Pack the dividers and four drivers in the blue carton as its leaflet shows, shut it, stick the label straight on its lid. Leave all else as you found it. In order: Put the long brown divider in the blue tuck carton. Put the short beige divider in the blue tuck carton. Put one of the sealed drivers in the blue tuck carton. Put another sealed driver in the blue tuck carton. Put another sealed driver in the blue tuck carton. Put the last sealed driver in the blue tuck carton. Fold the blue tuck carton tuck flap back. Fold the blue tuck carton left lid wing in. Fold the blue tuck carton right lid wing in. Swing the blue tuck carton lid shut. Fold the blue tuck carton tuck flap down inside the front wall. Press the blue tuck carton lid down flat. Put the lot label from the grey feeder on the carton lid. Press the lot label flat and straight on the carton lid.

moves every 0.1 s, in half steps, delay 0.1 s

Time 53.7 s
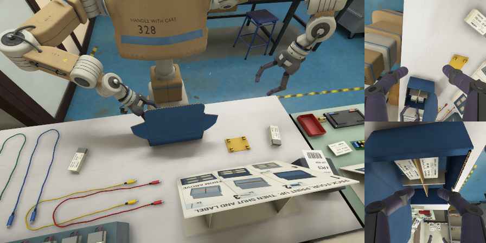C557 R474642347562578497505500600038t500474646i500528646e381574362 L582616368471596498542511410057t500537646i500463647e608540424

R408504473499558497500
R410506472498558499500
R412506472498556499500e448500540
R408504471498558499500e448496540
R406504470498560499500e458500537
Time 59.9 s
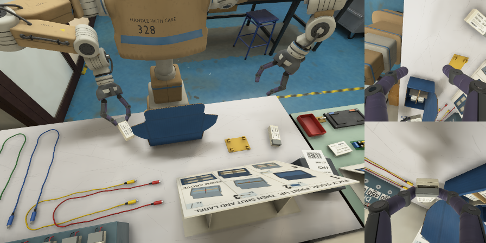C557 R442635341525578443570527567028t500480645i500524646e381556362 L582616368471596498542511410057t500537646i500463647e608540424

R613472535502440522500
R616476521503440520500
R621480508503440520500e575490495
R625486499503440520500e579500496
R628490491501440520500
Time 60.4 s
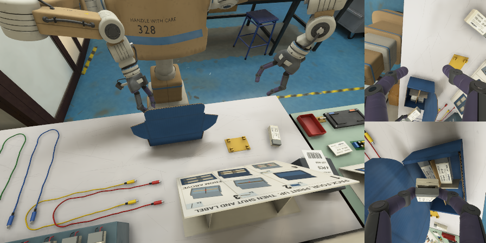C557 R473630349533586462518534592028t500480645i500524646e403549359 L582616368471596498542511410057t500537646i500463647e608540424

R614494488502448516500
R586496484500460511500
R550498487500476506500
R520498493499490502500
hold
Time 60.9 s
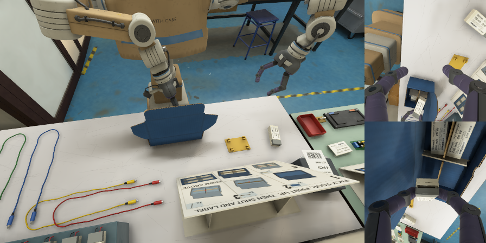C557 R498629346533592478475531592028t500480645i500524646e423549360 L582616368471596498542511410057t500537646i500463647e608540424

hold
R497496501499500497500
hold
hold
hold
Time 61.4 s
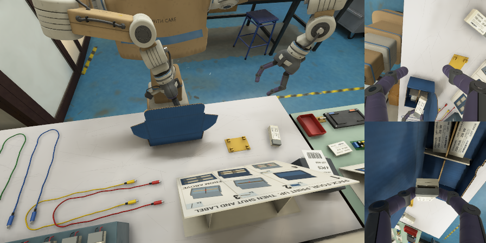C557 R499629346534591478474532591028t500480645i500524646e423549360 L582616368471596498542511410057t500537646i500463647e608540424

hold
R495498502
hold
R495498502
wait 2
R503526493
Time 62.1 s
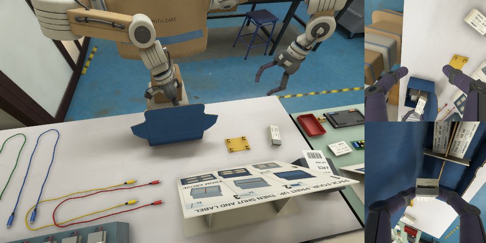C557 R499629346534591477475532591028t500480645i500524646e423550360 L582616368471596498542511410057t500537646i500463647e608540424

R506554485499500502500
R508564486
R505556491
R501548498
R500540500
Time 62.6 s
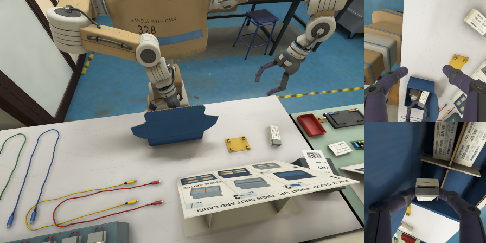C557 R501643343533592478474532591028t500480645i500524646e426558359 L582616368471596498542511410057t500537646i500463647e608540424

R496530500
R494524500
R494512500
hold
hold
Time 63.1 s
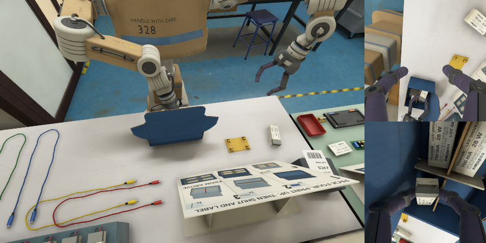C557 R500649342534591477474532591028t500480645i500524646e427563359 L582616368471596498542511410057t500537646i500463647e608540424

hold
Rt500516494i500473490
Rt500501500i500499500
Rt500498500i500502500
Rt500497500i500503500
hold
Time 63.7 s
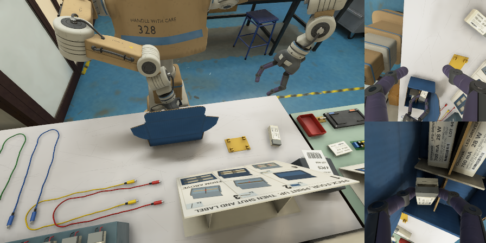C557 R500649342534591477474532591032t500477646i500526646e426563359 L582616368471596498542511410057t500537646i500463647e608540424

hold
R495480507t500500499 L504508489498490499500
R491448512i500502500 L521528463499470497500
R465436514503504499500t500498500 L534548440498452495500
R423446515509508499500t500497501i500500501e431460490 L541562426497442492500
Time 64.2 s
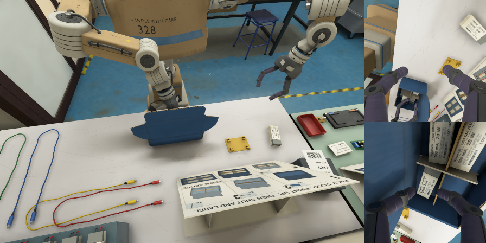C557 R499643344534591477475532591035t500476645i500528646e425560359 L585620362472596494554510417057t500537646i500463647e608542423

R389462515513512501500e400468492 L543564422497438492500e490546453
R373468513515514501500e386476497 L544562418495436492500
R371470512517514500500t500499500e378480506 L544562418495434492500
R374472509517514500500 L544562418495436492500
R370472510516514502500 L540558425495442492500
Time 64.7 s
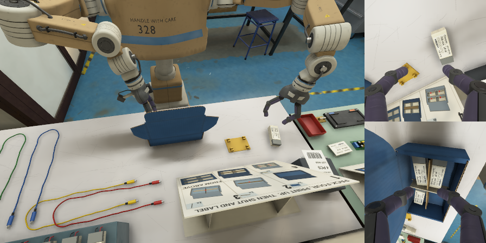C557 R470634347532593484486522596038t500473646i500527647e400552358 L598637341486597480591505458057t500537646i500463647e603552410

R370472508516514502500 L531544443494454493500
R370472510516514502500 L518526464495468496500
R373474513515512501500 L508508486497486497500
R372472515515512501500
R375472512517514500500
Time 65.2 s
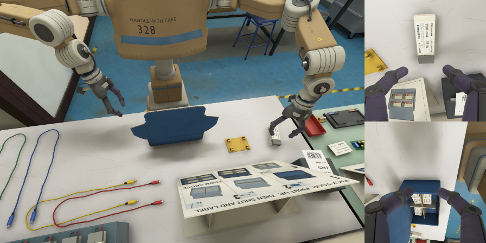C557 R437627349530595492497510600038t500472646i500527647e368551369 L604646330495597476599501485057t500537646i500463647e595561399

R389474509515512501500e434500560
R414478505512510502500e457498544
R445486504508506501500e477496527
R477492504e492498510
Re503500497
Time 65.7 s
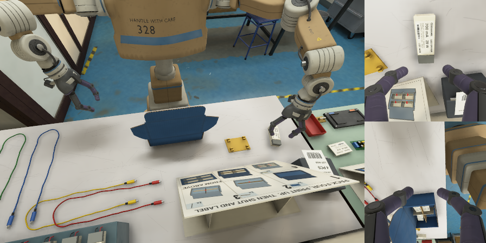C557 R415622351531595498506500600038t500472646i500527647e352551384 L604646329496597475599501485057t500537646i500463647e595561399

hold
R499498502
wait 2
L500498504
L502498505
hold
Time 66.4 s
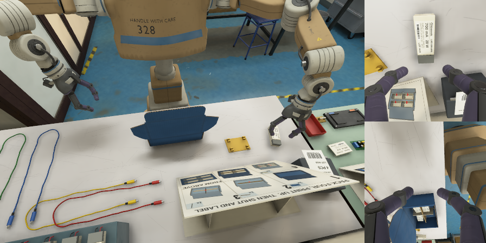C557 R415622351530595499506500600038t500472646i500527647e351551384 L604646329496597475599501485057t500537646i500463647e596561399

hold
hold
L500518500
L501538498
L501544498
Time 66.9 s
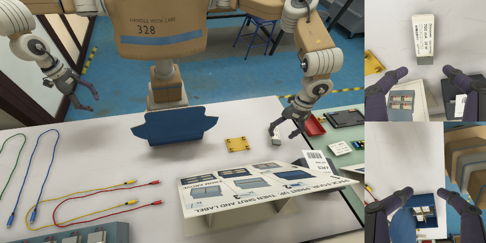C557 R415622351530595499506500600038t500472646i500527647e351551384 L604649329496597476599501485057t500537646i500463647e595562399

L500538500
L499532502
L499524502
L499514502
hold
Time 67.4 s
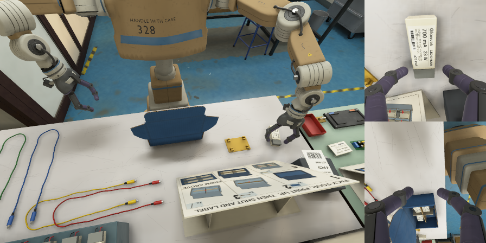C557 R415622351530595499506500600038t500472646i500527647e351551384 L605658329496597475599501485057t500537646i500463647e593568396

hold
hold
Lt500495500i500505500
hold
Lt500495500i500505500
Lt500494500i500505500
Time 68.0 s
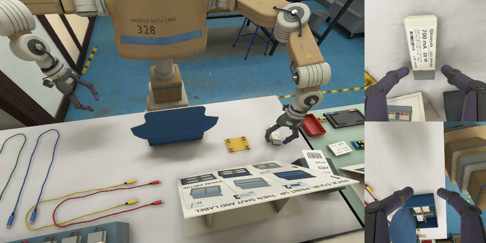C557 R415622351530595499506500600038t500472646i500527647e351551384 L605659329496597475599501485050t500534646i500466647e593569396

Lt500494500i500505500
Lt500494500i500505500
Lt500494500i500505500
Lt500494500i500505500
Lt500494500i500505500
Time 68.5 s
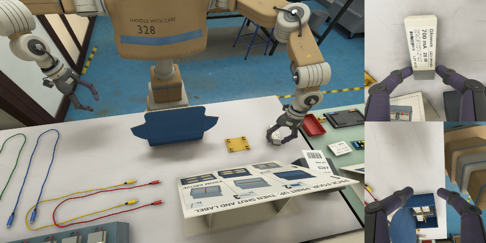C557 R415622351530595499506500600038t500472646i500527647e351551384 L605659329496597475599501485035t500525646i500473647e593569396

Lt500493498i500509498
Lt500481492i500528489
Lt500470484i500543476
L499478504t500468482i500548471
L498446506t500468483i500548471
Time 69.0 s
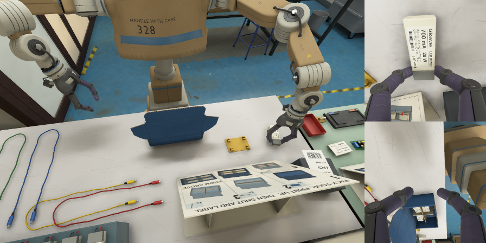C557 R415622351530595499506500600038t500472646i500527647e351551384 L605658329496597475599501485028t500520645i500475646e593569396

L475430514497508503500
L437434529493522506500
L408446544491532507500
L391456550490536509500e535470548
L384460552491538512500
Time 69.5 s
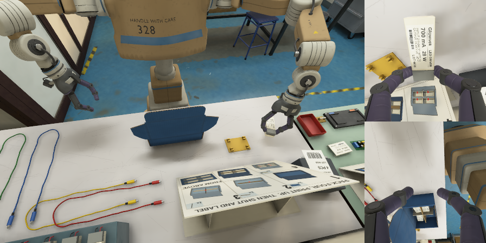C557 R415622351530595499506499600038t500472646i500527647e351551385 L591643334488595471595502470028t500519645i500475646e602560406

L385464548491538512500
L386464546491540512500
L387468542491540512500
L382472538491540513500
L378476532491540513500
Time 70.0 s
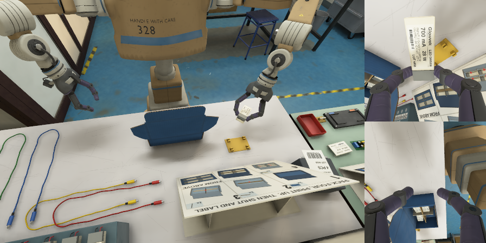C557 R415622351530595499506499600038t500472646i500527647e351552384 L561635346470591470579506439028t500519645i500475646e607556414

L376480527491542513500e481498471
L373482524489542513500e470498461
L372486521489542511500e465502452
L371492517489540511500e460508448
L373494513489540513500e449510444
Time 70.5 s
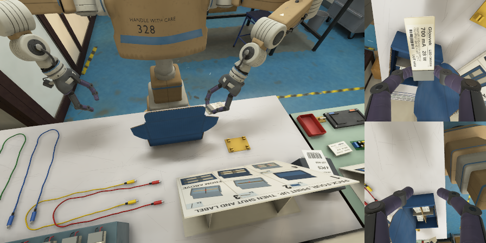C557 R415622351530595499506500600038t500472646i500527647e352551384 L527630352452584476551505414028t500519645i500475646e602556407

L374498509489540513500
L388496506489534511500
L414498505493526508500
L449496504496518505500
L477496504
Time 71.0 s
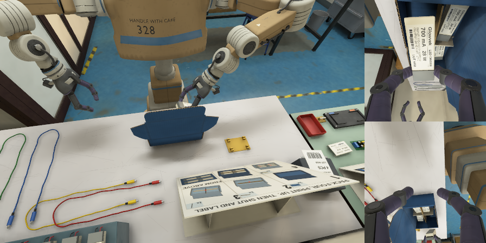C557 R415622351530595499506500600038t500472646i500527647e351552384 L499630354439578486524501403028t500519645i500475646e588558393

hold
hold
hold
L503498503499500502500
L504502501
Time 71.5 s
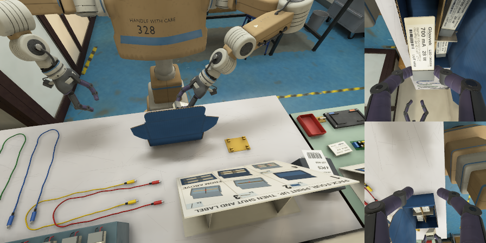C557 R415622351530595499506500600038t500472646i500527647e351551384 L498630355439578487521501402028t500519645i500475646e586559392

L508526497
L510552491
L512564492
L510560495498500499500
L507550498
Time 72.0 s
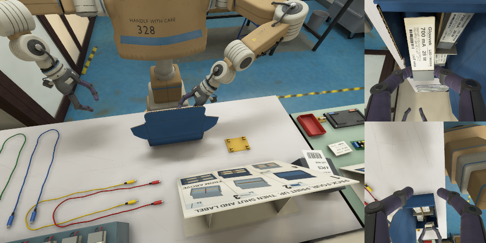C557 R415622351530595499506499600038t500472646i500527647e351552384 L499641353438577487521501402028t500519645i500475646e586565391

L504540501
L500528500
L499522502
L499514502
L500504504
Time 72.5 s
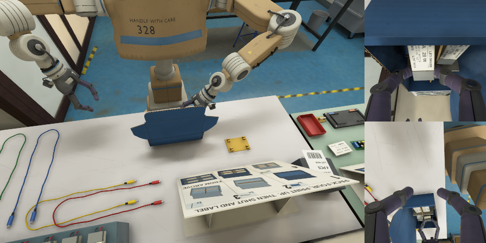C557 R415622351530595499506500600038t500472646i500527647e351552384 L500650352438577487521500402028t500519645i500475646e585572391

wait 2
Lt500476489i500539481
Lt500492497i500515496
Lt500501500i500499500
Lt500503500i500497500
Lt500502500i500496500
